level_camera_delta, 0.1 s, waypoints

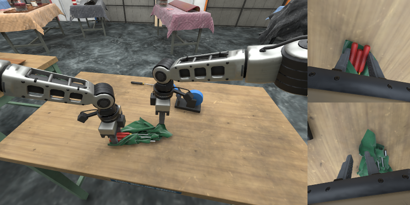R 33 402 347, 0 100 0, -9 0 -100, 30. L -147 451 291, 0 100 0, 4 0 100, 41. Base. Camera 1317, 0 68 73, 100 0 0

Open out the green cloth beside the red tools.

R500508498 L500500500500500500493 B500500500
